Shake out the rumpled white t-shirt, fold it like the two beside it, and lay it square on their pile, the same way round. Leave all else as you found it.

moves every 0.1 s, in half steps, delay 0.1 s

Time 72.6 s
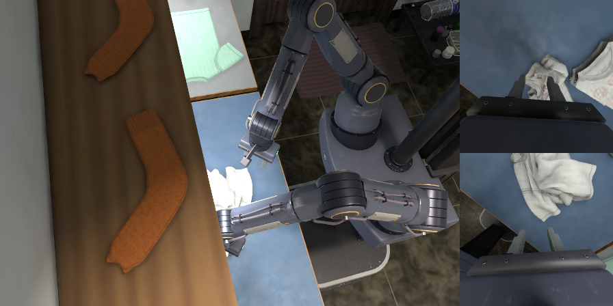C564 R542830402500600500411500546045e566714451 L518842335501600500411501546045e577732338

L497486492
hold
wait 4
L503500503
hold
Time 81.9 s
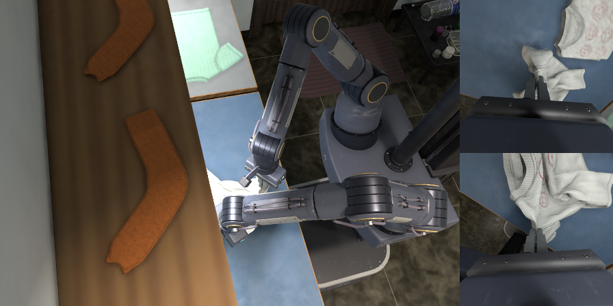C564 R549824379509599491423513562002e564716442 L517823343491599508443488581004e588721333

R520426503494516491500 L499424516506502509500
R518428501494516491500 L496426516506502509500
R521428501494514494500 L496428521507504507500
R521426501494514494500 L497428523507506507500
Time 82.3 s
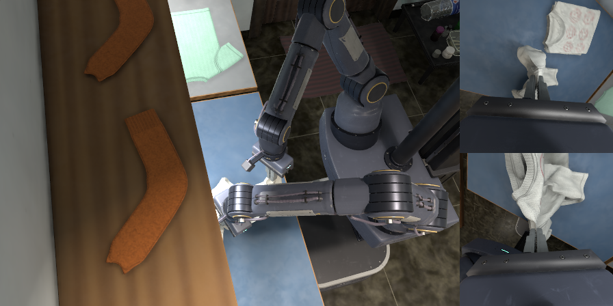C564 R553807380514598485432520571002e572710450 L517807347485598513445481581004e595714331

R523428500492514494500 L499428521507508507500
R521428499492514494500 L499428521507510507500
R521426499492514494500 L499426524507510507500
R523426500492514494500 L497428525506510509500
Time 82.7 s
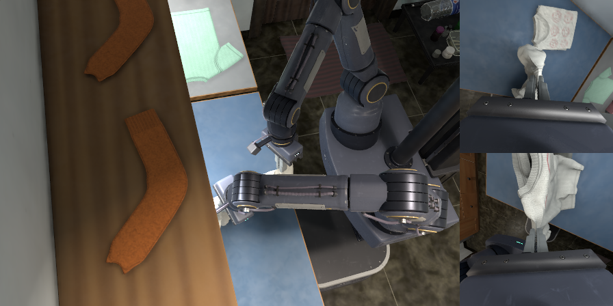C564 R557791380515596478441527576002e581705457 L516791352481596519451474583004e601711331

R520424500492514494500 L497426525506510509500
R520424500493514493500 L497424525507508507500
R520428500494514494500 L497428525507508507500
R518430499493514496500 L496430527508510509500
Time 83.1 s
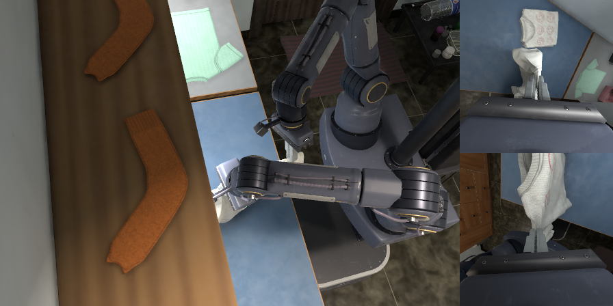C564 R561775380517594471451534580002e590702462 L515775357477594524459468585004e605708331

R520430500492514494500 L497430525508510509500
R521430501492514494500 L497430523506510509500
R518442501493510496500 L499442518504508507500
R514458500496506496500 L499458513504504504500
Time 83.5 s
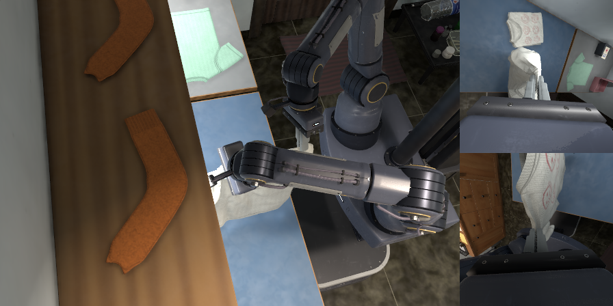C564 R565759380516592463461540583002e598701467 L513760362474591531467461586004e606707331

R507478499499504499500 L499478507
R504492499
hold
hold
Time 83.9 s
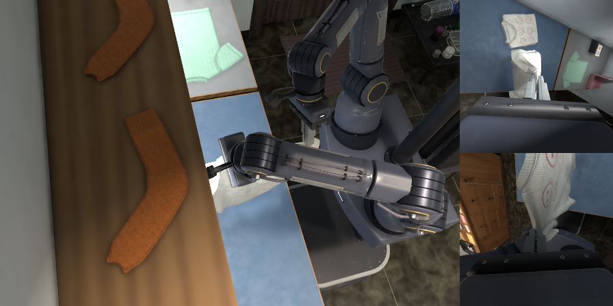C564 R566754380516591461464542583002e600700468 L513754364473590533469459586004e606707332

hold
hold
hold
hold
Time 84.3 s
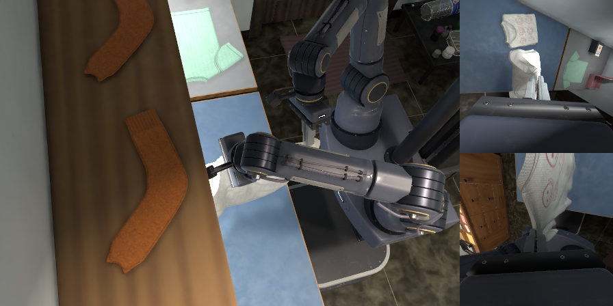C564 R567754380516591461464542583002e600700468 L513754364473590533469459586004e606707332

hold
hold
hold
hold
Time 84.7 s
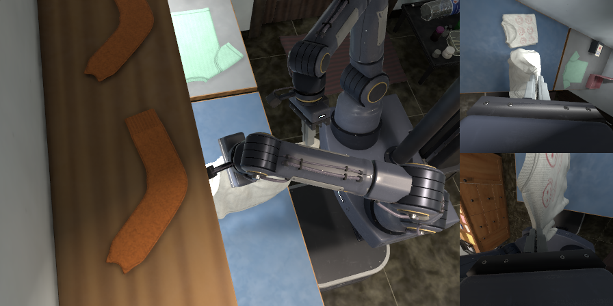C564 R567754380516591461464542583002e600700468 L513754364473590533469459586004e606707332

hold
hold
hold
hold
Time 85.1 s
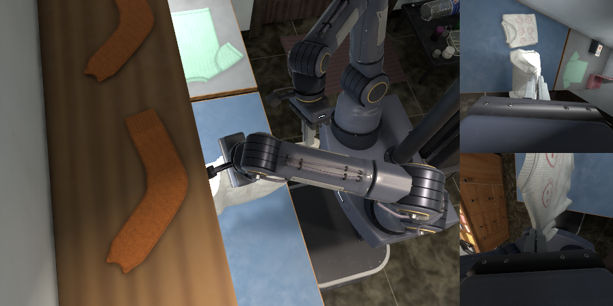C564 R566754380516591461464542583002e600700468 L513754364473590533469459586004e606707332

hold
hold
hold
hold
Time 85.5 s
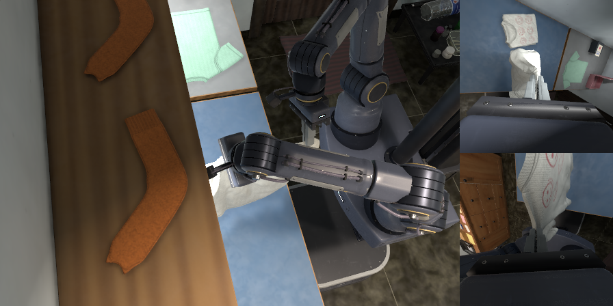C564 R566754380516591461464542583002e600700468 L513754364473590533469459586004e606707332

hold
hold
hold
hold
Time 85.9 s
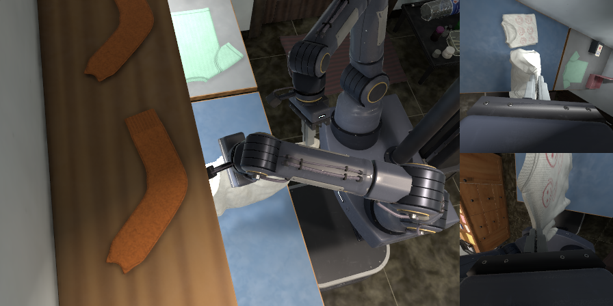C564 R566754380516591461464542583002e600700468 L513754364473590533469459586004e606707332

hold
hold
hold
hold
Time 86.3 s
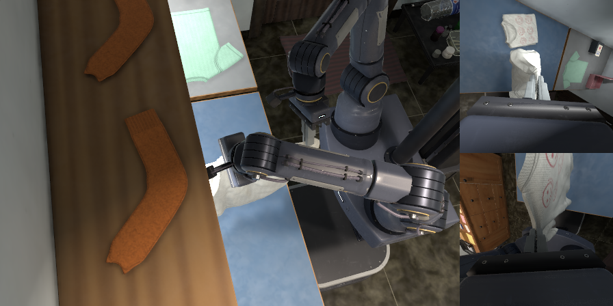C564 R566754380516591461464542583002e600700468 L513754364473590533469459586004e606707332

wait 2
R517470466 L514468463
R526456449 L519454445
R493528527 L483522523
R454606619 L443600619500502500500
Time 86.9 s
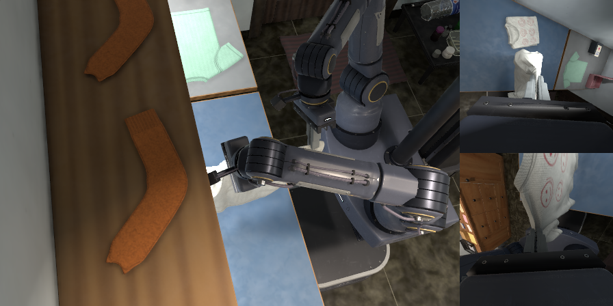C564 R569749374516591462464542584002e598700465 L515749358472590533469459586004e608706329

R459588612 L452588613
R494520531 L490520530500500503500
R546432410 L540434410
R571386350 L563394350
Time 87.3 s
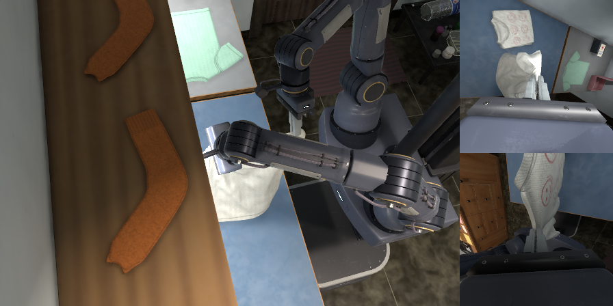C564 R562763391517590460465543583002e605700471 L506763375473591533470460587004e599710336

R523472466 L516480459
R457580613 L453584606
R450582629 L447588626
R490518538 L487520535
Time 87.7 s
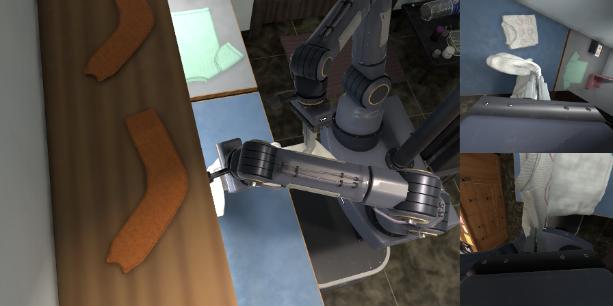C564 R565760385516591461464542583002e604700470 L509760368473590534470459586004e601710334

R544432405 L541428408
R573388340 L567384355
R527474448 L523468458
R459586595 L462582597
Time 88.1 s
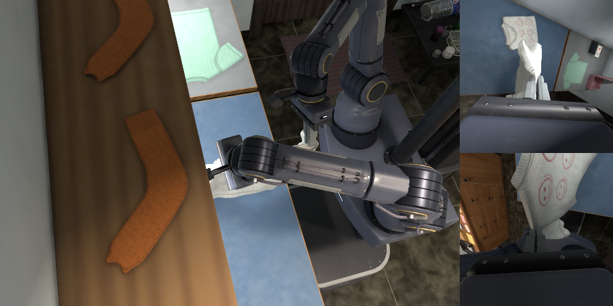C564 R570751374516591462464541584002e598700465 L513752359472590533470459586004e607707329

R450582612 L454586613
R487522541 L486524540
R520462460 L521458456
R533428425 L537428424
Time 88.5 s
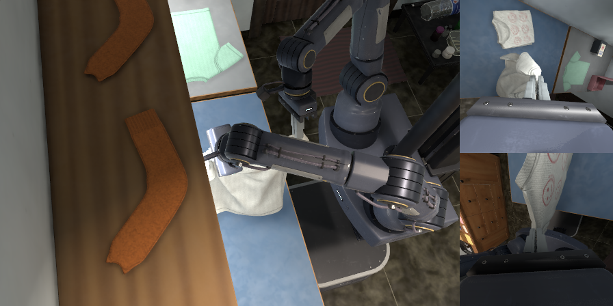C564 R563763389517590460465543583002e604701471 L507764374473591533470460587004e600710336

R523446446 L527446445
R509482483499500499500
L500496500
hold
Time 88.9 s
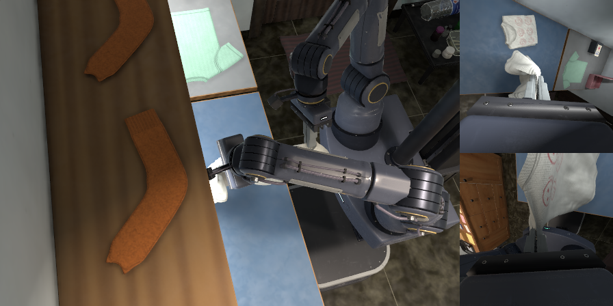C564 R567753378516591461464542583002e600701467 L512754364472590533470459586004e605708331

R503498500
hold
hold
hold
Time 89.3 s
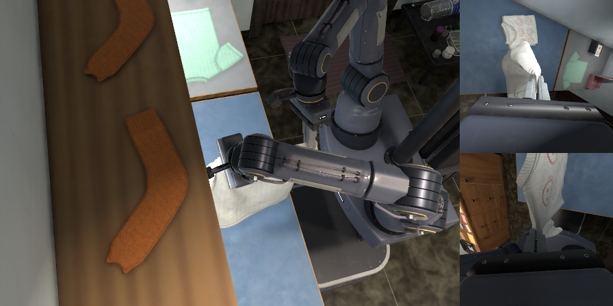C564 R567753379516591461464542583002e600700467 L512754364472590533470459586004e605708332

hold
hold
hold
hold
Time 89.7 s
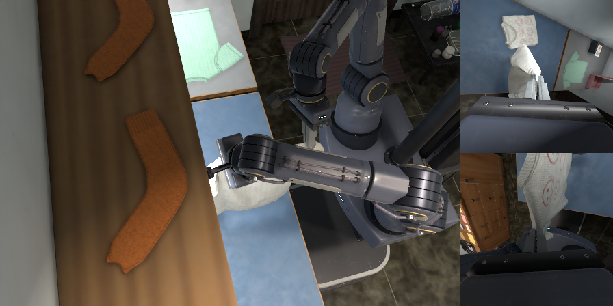C564 R567753379517591461464542583002e600700467 L512754364472590533470459586004e605708331

hold
hold
hold
hold
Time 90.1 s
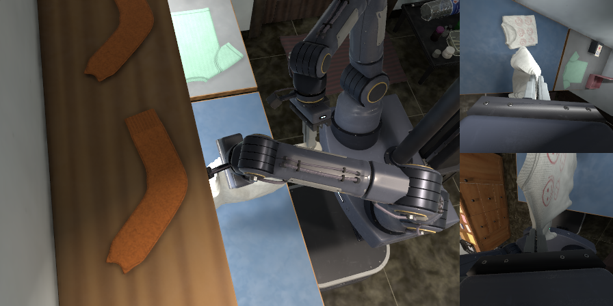C564 R567753379517591461464542583002e600700467 L512754364472590533470459586004e605708331

hold
hold
hold
hold
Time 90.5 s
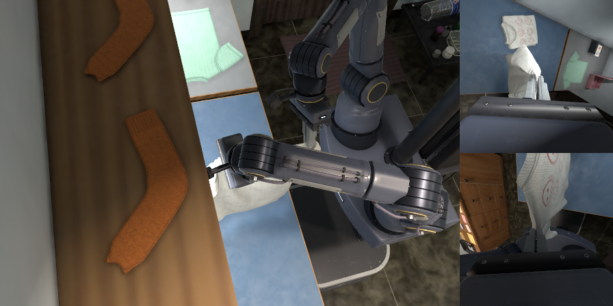C564 R567753379517591461464542583002e600700467 L512754364472590533470459586004e605708331

hold
hold
hold
hold
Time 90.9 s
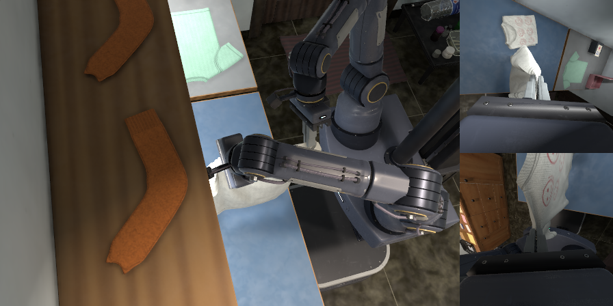C564 R567753379517591461464542583002e600700467 L512754364472590533470459586004e605708331

hold
hold
hold
hold
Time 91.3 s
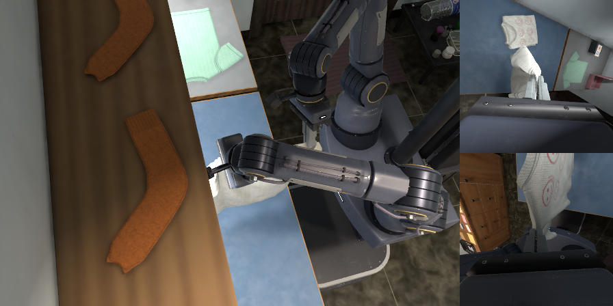C564 R567753379517591461464542583002e600700467 L512754364472590533470459586004e605708331

hold
hold
hold
hold
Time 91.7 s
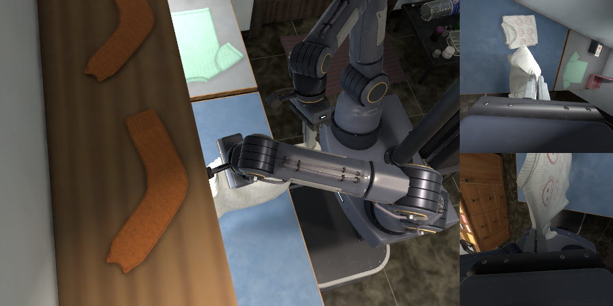C564 R567753379517591461464542583002e600700467 L512754364472590533470459586004e605708331

hold
hold
hold
hold
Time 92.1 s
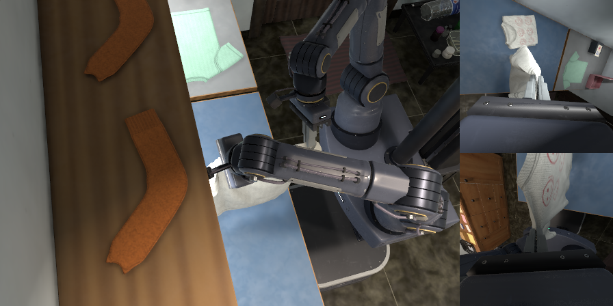C564 R567753379517591461464542583002e600700467 L512754364472590533470459586004e605708331

hold
hold
hold
hold
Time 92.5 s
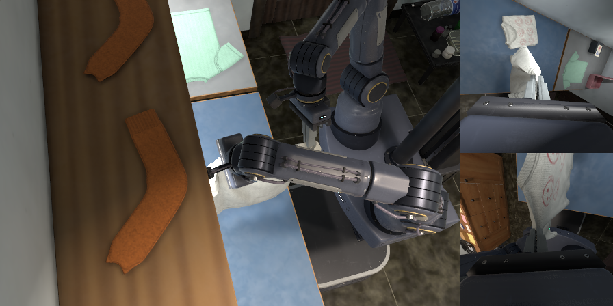C564 R567753379517591461464542583002e600700467 L512754364472590533470459586004e605708331

hold
hold
hold
hold
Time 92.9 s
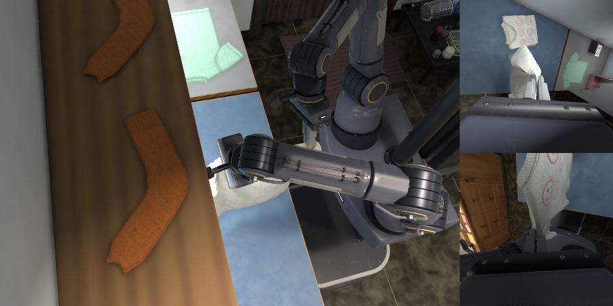C564 R567753379517591461464542583002e600700467 L512754364472590533470459586004e605708331

hold
R507504496 L507504493497500500500
R509512489501500501500 L513510482492500500500
R514520480501500504500 L518516468486502500500
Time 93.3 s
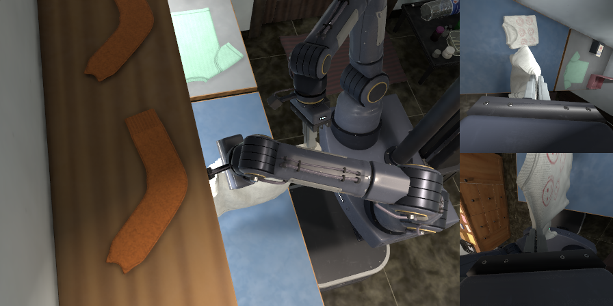C564 R567754378516591461464542583002e599700467 L512755362473591532470461587004e605708331

R517524475 L521522462484502499500
R518528470501500504500 L524526459483502497500
R516528470500500506500 L521526459480502497500
R517526469500500506500 L523526458480502497500
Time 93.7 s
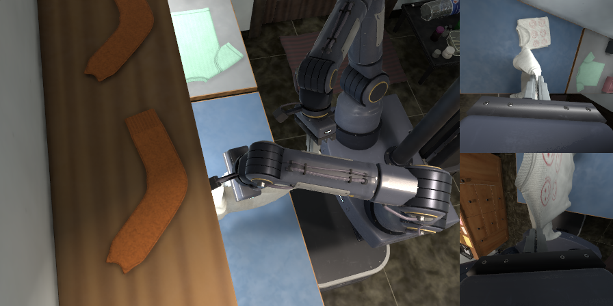C564 R570760372514592462463540584002e597701465 L517760354474594521471472591004e609706330

R517524469 L524524459482502499500
R518524468501500504500 L523524458483502497500
R517524469 L521524459483502497500
R514518475500500503500 L517518466484502499500
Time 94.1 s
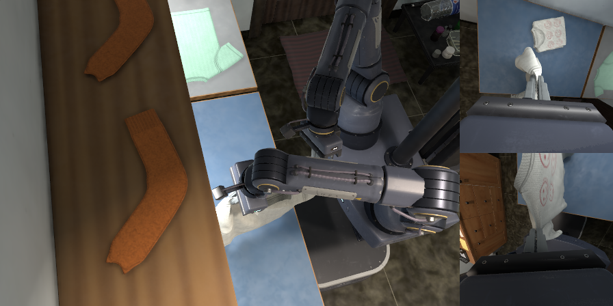C564 R574765365510592463461538584002e594701461 L521766345477597508472485595004e612705330

R511512483500500503500 L513512476487502499500
R507506493 L509506489
hold
hold
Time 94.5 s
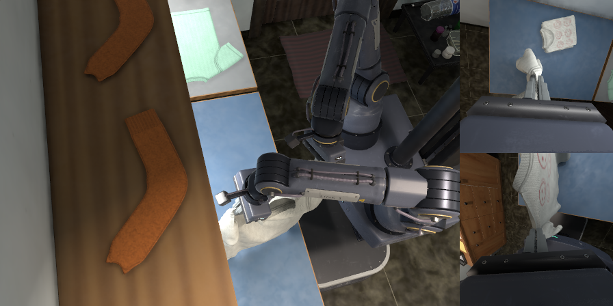C564 R575768362509593463461537584002e592701457 L523769340478598502473492596004e614704329

L501498501
hold
hold
R503500503
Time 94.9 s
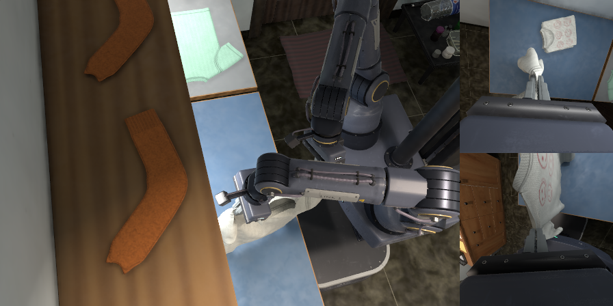C564 R575768362509592463461537584002e592701458 L523769340478598502473492596004e614704329

hold
hold
hold
hold
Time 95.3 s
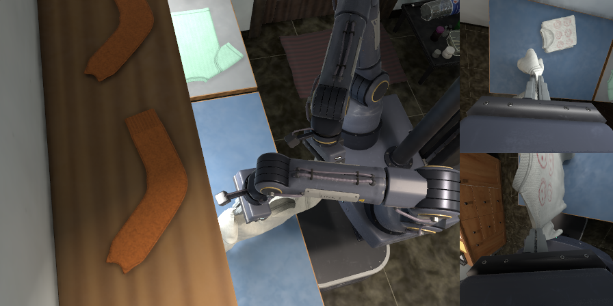C564 R575768362509592463461537584002e592701458 L523769340478598502473492596004e614704329

hold
hold
hold
hold
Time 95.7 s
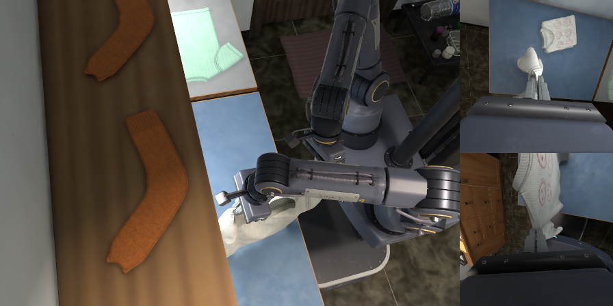C564 R575768362509592463461537584002e592701458 L523769340478598502473492596004e614704329

hold
hold
hold
hold
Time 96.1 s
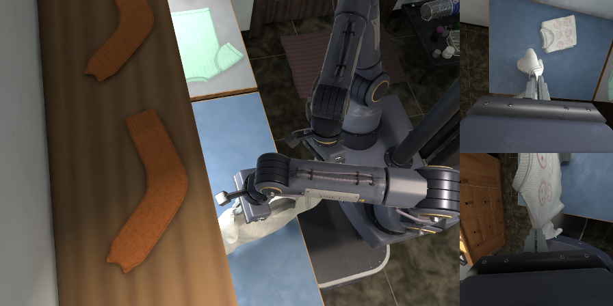C564 R575768362509592463461537584002e592701458 L523769340478598502473492596004e614704329

hold
hold
hold
hold
hold
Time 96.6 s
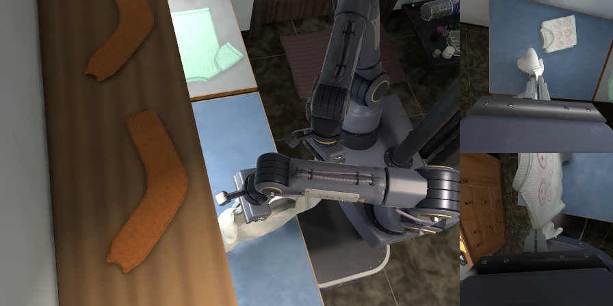C564 R575768362509592463461537584002e592701458 L523769340478598502473492596004e614704329

hold
hold
hold
hold
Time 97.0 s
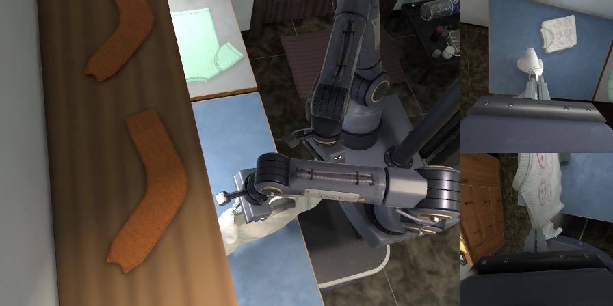C564 R575768362509592463461537584002e592701458 L523769340478598502473492596004e614704329

hold
hold
hold
hold
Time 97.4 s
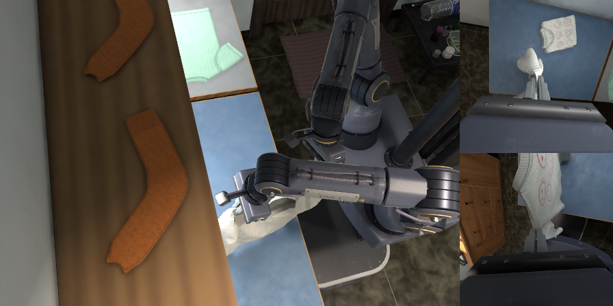C564 R575768362509592463461537584002e592701458 L523769340478598502473492596004e614704329

hold
hold
hold
hold
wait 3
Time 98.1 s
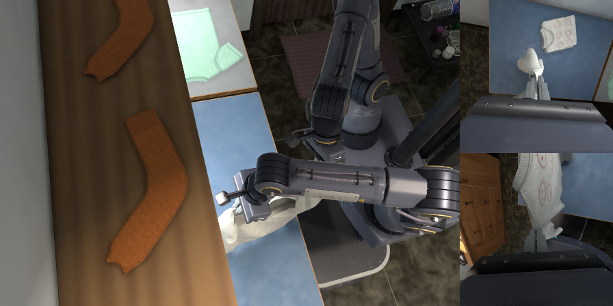C564 R575768362509592463461537584002e592701458 L523769340478598502473492596004e614704329

hold
hold
hold
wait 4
R494506500 L494506500
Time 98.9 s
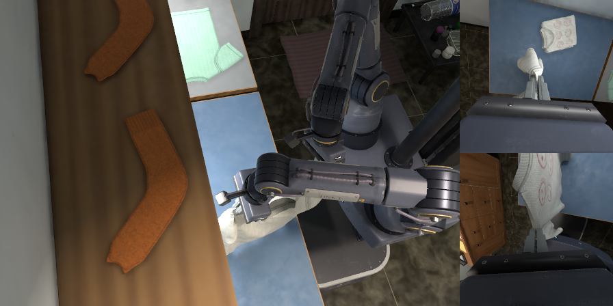C564 R575768362509592463461537584002e592701458 L523769340478598502473492596004e614704329

R486516497 L486514497499498499500
R476528499 L477524497499496499500
R475534503e477508497 L475530500499494501500
R486530520499502501500e491504514 L486528517500494503500
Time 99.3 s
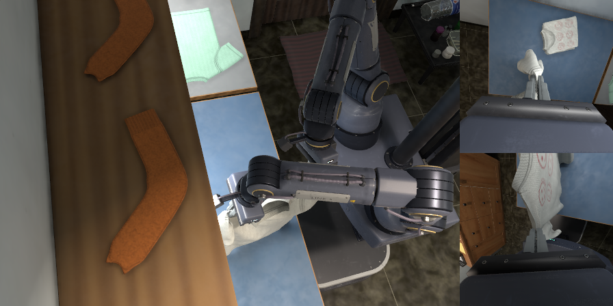C564 R571773362509593463461537584002e589701456 L519773340479598501471493595004e610706330

R498524538497500503500 L498524535
R506522548496500501500 L504520547500498500500
R503522548496500501500 L501522547500498500500
R501522547496500501500 L498526547500496500500
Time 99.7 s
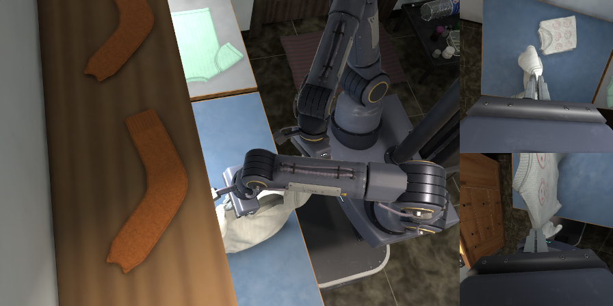C564 R570779370508592461461539583002e591702461 L518779347478598500468492594004e607706333

R500522545 L498526544
R496524544499500501500 L494526542499498501500
R491526540499500501500 L490528541
R487530538499500501500 L487530541500498500500
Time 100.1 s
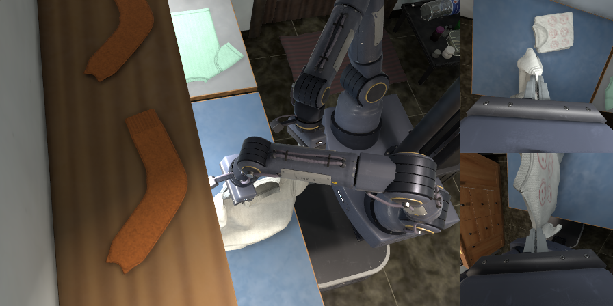C564 R569784379507591459460541582002e597701467 L516785357478598499466493594004e603707337

R486530537499500501500 L486530540
R486532537499500501500 L484528535500498500500
R486532537499500501500 L486528534
R484532535499500501500 L486530534501498501500
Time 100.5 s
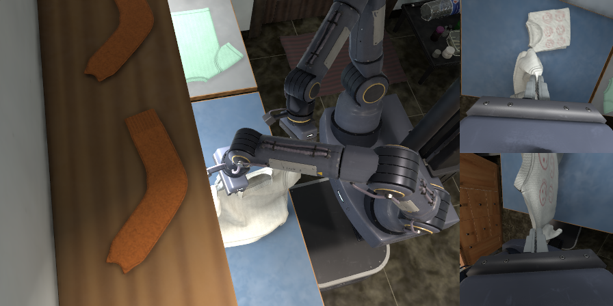C564 R565791387506590457460541582002e599701470 L513792365479598499464493593004e597711343

R484532535499500501500 L486530534
R487524527499500501500 L489522528499498501500
R494516520 L493514521
R499508510 L497506511
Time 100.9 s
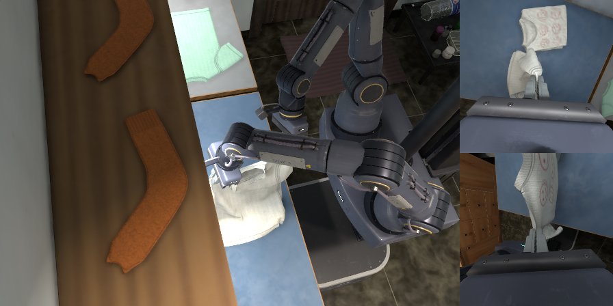C564 R561798394506590456459542581002e599702471 L509798372478598499463493593004e593714348

hold
hold
R503498500
hold
hold
